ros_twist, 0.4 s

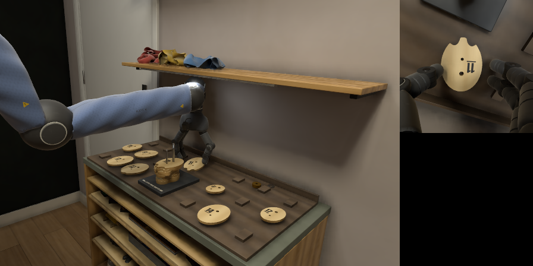R 872 -378 51, 2 1 -100, -7 100 0, 76, tips 0 -50 177, 15 48 178, -15 49 178. Base. Camera 4 -898 441, 83 48 -28, 50 -86 4

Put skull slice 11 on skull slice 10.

twist: {linear: {x: -0.001, y: -0.009, z: 0.000}, angular: {x: 0.00, y: 0.00, z: 0.00}}
gripper: {position: 0.077}
thumb: {thumb_x: 0.000, thumb_y: 0.000, thumb_z: 0.000}
index: {index_x: 0.000, index_y: 0.000, index_z: 0.000}
middle: {middle_x: 0.000, middle_y: 0.000, middle_z: 0.000}
cmd_vel: {linear: {x: 0.000, y: 0.000}, angular: {z: 0.000}}
